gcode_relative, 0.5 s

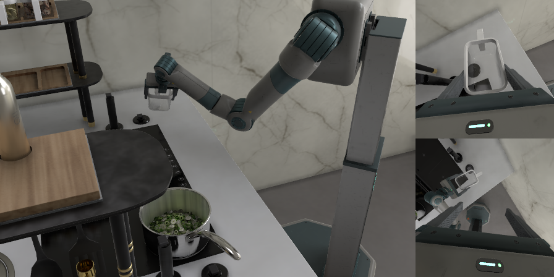R 675 -59 552, 0 0 -100, 0 -100 0, 128. L 729 109 142, 44 -46 -78, -83 -54 -15, 102. Camera -174 1532 999, 36 -76 -54, -91 -42 -2

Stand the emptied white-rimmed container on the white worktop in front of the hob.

T1 G91 G1 X-0.1 Y-0.5 Z0.0
T2 G91 G1 X-0.8 Y-76.7 Z-63.8 A-6.3 B2.6 C-0.9 S92.2
